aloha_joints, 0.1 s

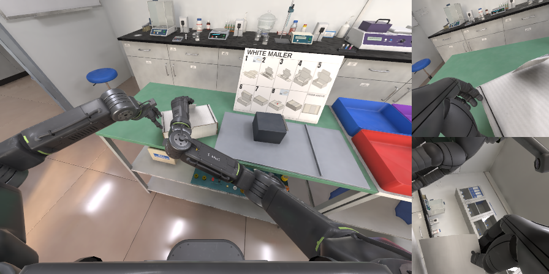R joints 44 -1 -62 97 -50 -73 36, 581 78 956, 87 -30 -39, 48 40 78, 0, tips 12 35 104, 17 44 105, 4 40 105, -10 37 102, -23 39 92. L joints 72 57 -71 112 53 -66 81, 566 196 884, 10 -37 -92, -96 -29 1, 62, tips 14 -2 104, 19 -77 105, 4 -76 105, -11 -77 102, -23 -77 91. Torso joints 601. Base. Head 0 48. Camera 128 2 1270, 67 0 -74, 0 -100 0
[1.252, 1.001, -1.232, 1.949, 0.930, -1.158, 1.414, 0.77, 0.014, -0.002, 0.104, 0.019, -0.077, 0.105, 0.004, -0.076, 0.105, -0.011, -0.077, 0.102, -0.023, -0.077, 0.091, 0.764, -0.024, -1.081, 1.698, -0.878, -1.270, 0.634, 0.00, 0.012, 0.035, 0.104, 0.017, 0.044, 0.105, 0.004, 0.040, 0.105, -0.010, 0.037, 0.102, -0.023, 0.039, 0.092, 0.601, 0.000, 0.000, 0.000, -0.001, 0.839]

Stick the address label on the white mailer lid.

[1.239, 0.987, -1.245, 1.936, 0.917, -1.155, 1.418, 0.75, 0.012, -0.003, 0.104, 0.018, -0.075, 0.106, 0.004, -0.076, 0.105, -0.011, -0.076, 0.102, -0.023, -0.078, 0.091, 0.763, 0.006, -1.092, 1.710, -0.879, -1.219, 0.655, 0.00, 0.010, 0.039, 0.102, 0.018, 0.042, 0.104, 0.004, 0.036, 0.103, -0.010, 0.037, 0.102, -0.023, 0.039, 0.092, 0.600, 0.000, 0.000, 0.000, -0.003, 0.839]
